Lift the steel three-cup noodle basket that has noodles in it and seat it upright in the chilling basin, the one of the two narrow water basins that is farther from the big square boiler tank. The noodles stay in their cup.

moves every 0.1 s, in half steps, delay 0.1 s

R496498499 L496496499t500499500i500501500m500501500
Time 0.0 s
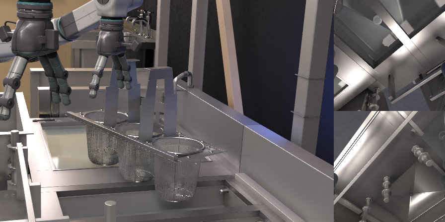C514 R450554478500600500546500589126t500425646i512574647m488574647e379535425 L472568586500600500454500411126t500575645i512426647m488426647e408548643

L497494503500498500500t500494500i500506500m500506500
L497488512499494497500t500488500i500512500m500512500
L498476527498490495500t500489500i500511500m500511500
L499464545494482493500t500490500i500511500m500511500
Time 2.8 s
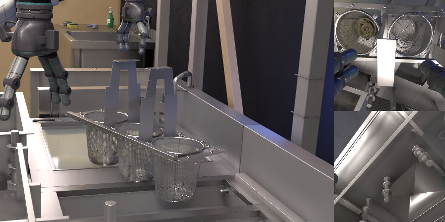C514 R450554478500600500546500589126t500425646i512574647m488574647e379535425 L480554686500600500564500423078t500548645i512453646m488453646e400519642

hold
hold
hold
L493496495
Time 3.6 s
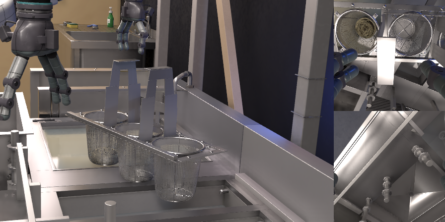C514 R450554478500600500546500589126t500425646i512574647m488574647e379535425 L480554685500600500564500423078t500548645i512453646m488453646e399519642

L481500493t500496500i500504500m500504500
L468506489500498500500t500495500
L466520488t500485500i500511500m500511500
L473534491t500497500i500504500m500504500
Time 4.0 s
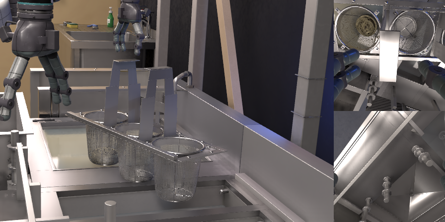C514 R450554478500600500546500589126t500425646i512574647m488574647e379535425 L477555684500600500564500423071t500544645i512456646m488456646e394520645

L488542493t500497500i500503500m500503500
L496544494t500492499i500508499m500508499
L494540498t500496500i500505500m500505500
L490530504t500493500i500506500m500506500
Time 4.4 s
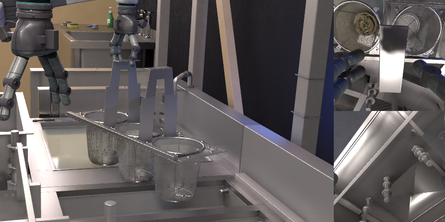C514 R450554478500600500546500589126t500425646i512574647m488574647e379535425 L475565683500600500564500423055t500535645i512464646m488464646e388524649

L489518506t500499501i500501501m500501501
L490512504t500496500i500506500m500506500
L492504503t500495500i500505500m500505500
Li500505500m500505500
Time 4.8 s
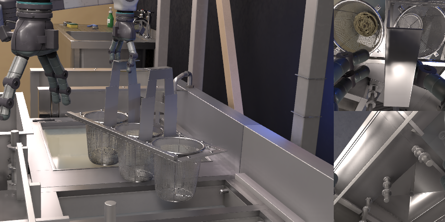C514 R450554478500600500546500589126t500425646i512574647m488574647e379535425 L473570685500600500564500423046t500532645i512469647m488469647e386525650

L496496499t500495500i500505500m500505500
Lt500495500i500505500m500505500
Lt500495500i500505500m500505500
Lt500495500i500505500m500505500
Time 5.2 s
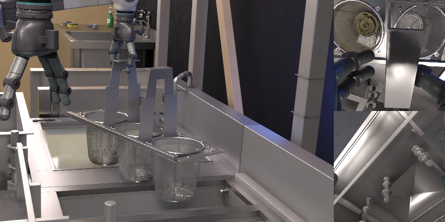C514 R450554478500600500546500589126t500425646i512574647m488574647e379535425 L473570685500600500564500423034t500525645i512475646m488475646e386525650

Lt500495500i500505500m500505500
Lt500495500i500505500m500505500
Lt500501500i500505500m500505500
Li500505500m500505500
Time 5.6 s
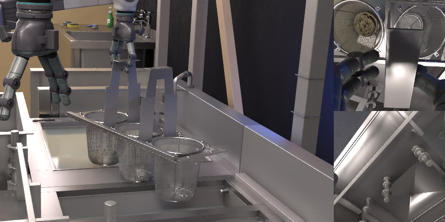C514 R450554478500600500546500589126t500425646i512574647m488574647e379535425 L473570685500600500564500423023t500520646i512480647m488480647e386525650

Li500505500m500505500
Li500505500m500505500
Li500505500m500505500
Li500505500m500505500
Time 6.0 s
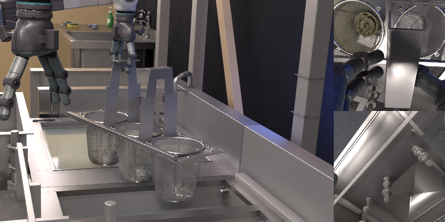C514 R450554478500600500546500589126t500425646i512574647m488574647e379535425 L473570685500600500564500423020t500523645i512486647m488486647e386525650

Li500505500m500505500
Li500505500m500505500
Lt500497499i500502499m500502499
Lt500486495i500510495m500510495
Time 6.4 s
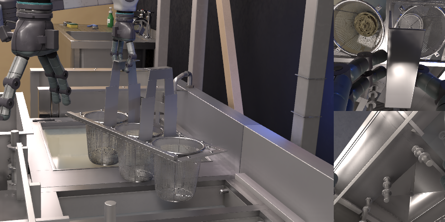C514 R450554478500600500546500589126t500425646i512574647m488574647e379535425 L473570685500600500564500423016t500523645i512490647m488490647e386525650

Lt500476490i500517491m500517491
Lt500474488i500521489m500521489
L496488499t500479490
L496480499i500521489m500521489
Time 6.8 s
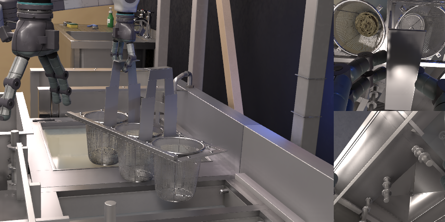C514 R450554478500600500546500589126t500425646i512574647m488574647e379535425 L473571685499600501564502423005t500514642i512492645m488492645e386525650

L496468499t500482492
L497456497i500522489
L493442495t500480490i500520490m500520490
L490436494
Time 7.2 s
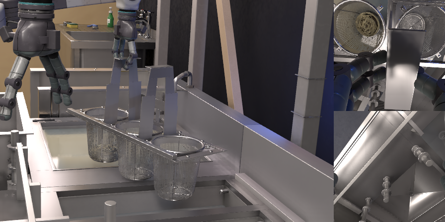C514 R451554478500600500546500589126t500425646i512574647m488574647e379536425 L474567685497600503564504423006t500515643i512492646m488491645e387524649

L491428496
L494440498
L497462497
hold
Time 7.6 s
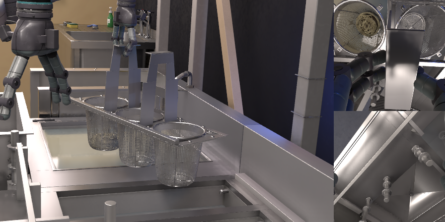C514 R450554478500600500546500589126t500425646i512574647m488574647e379535424 L473557685497600503564504423006t500514642i512491646m488491646e389520647

L494484498
hold
hold
L493482491
